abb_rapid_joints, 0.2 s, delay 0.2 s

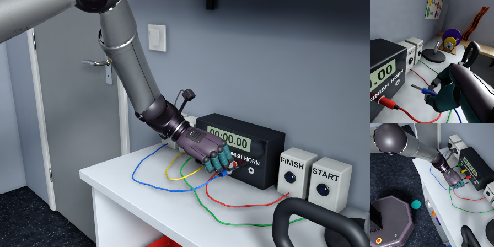R joints 36 71 37 94 51 -66 -14, 633 -199 76, 45 -14 -88, 15 -96 23, 2, tips 17 34 124, 16 58 124, 6 45 64, -10 43 57, -21 42 52. Torso joints 768. Camera 72 -801 469, 56 76 -32, 81 -59 0
MoveAbsJ [36.0,71.2,37.2,93.8,50.5,-65.9,-13.9], vmax, fine, tool0;
g_MoveTo 1.9;
Set_thumb [17.1,34.4,123.8];
Set_index [16.1,58.2,124.5];
Set_middle [6.3,44.5,63.6];
Set_ring [-9.8,43.2,56.8];
Set_little [-21.4,41.6,51.6];
Set_torso [768.5];

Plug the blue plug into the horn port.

MoveAbsJ [32.6,75.8,35.6,85.7,50.2,-65.9,-15.4], vmax, fine, tool0;
g_MoveTo 0.0;
Set_thumb [17.8,40.5,121.9];
Set_index [16.9,53.1,123.1];
Set_middle [6.3,44.6,63.8];
Set_ring [-9.9,43.2,56.7];
Set_little [-21.4,41.6,51.3];
